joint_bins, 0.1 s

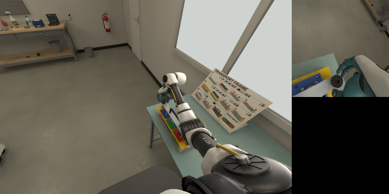R joints 34 23 75 36 -90 -40, 539 -371 954, -17 -13 -98, 79 57 -21, 37, tips 14 21 124, 24 73 125, 6 72 125, -10 40 66, -21 39 59. Torso joints 453. Base. Head -22 45. Camera 67 -36 1558, 65 -26 -71, -37 -93 0

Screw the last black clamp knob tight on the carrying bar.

140 126 109 131 117 84 98 128 128 128 128 128 128 128 128 128 128 128 128 128 128 128 128 128 128 128 128 128
